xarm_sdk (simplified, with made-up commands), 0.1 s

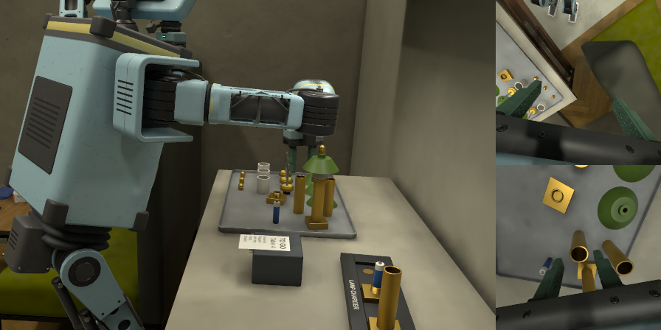R 521 -208 967, 0 0 -100, 96 -29 0, 47. L 353 249 1213, 0 0 -100, 0 100 0, 110. Base. Camera -516 -1195 1382, 62 73 -28, 77 -63 4
right.set_servo_cartesian([520.8, -208.3, 966.7, -179.9, 0.0, 73.3])
right.set_gripper_position(361)
left.set_servo_cartesian([353.3, 248.9, 1212.9, 180.0, 0.0, -180.0])
left.set_gripper_position(850)
base.move(0.0, 0.0, 0.0)

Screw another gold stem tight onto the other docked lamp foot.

right.set_servo_cartesian([521.7, -208.5, 960.7, -179.9, 0.0, 73.3])
left.set_servo_cartesian([353.5, 249.0, 1212.5, 180.0, 0.0, -180.0])
base.move(0.0, 0.2, 0.0)
